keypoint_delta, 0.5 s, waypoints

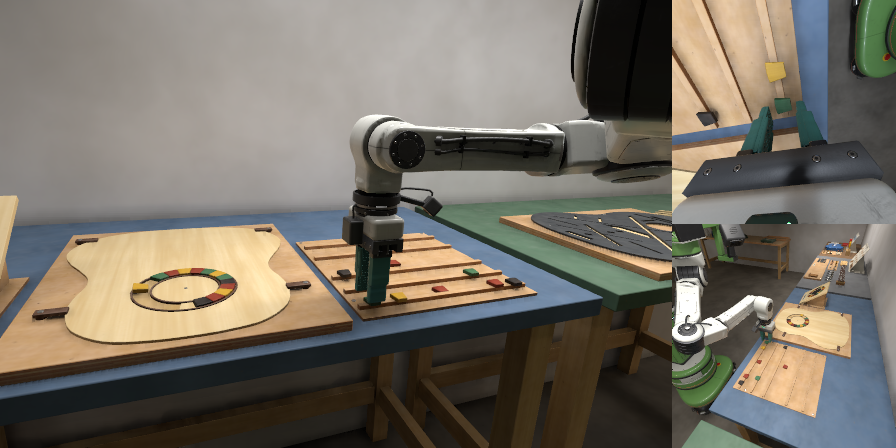R 64 269 609, 0 100 0, 35 0 -94, 34. Base. Camera 295, 1 27 96, 100 -4 0

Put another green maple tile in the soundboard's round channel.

R500511500508501479493500520 B500501500
